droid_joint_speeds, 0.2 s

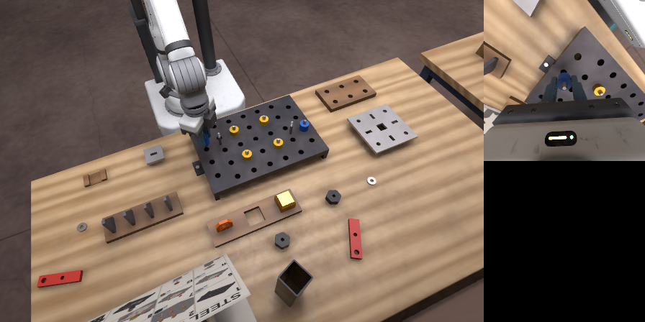R joints 2 -5 131 0 54 -47, 384 -9 877, 0 0 -100, -71 70 0, 27. Torso joints 318. Base. Camera 909 -76 1522, -53 17 -83, 38 92 -5

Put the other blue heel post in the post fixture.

[0.01, 0.06, 0.05, 0.00, -0.11, -0.01, 1.00, 0.000, 0.000, 0.000, 0.00]
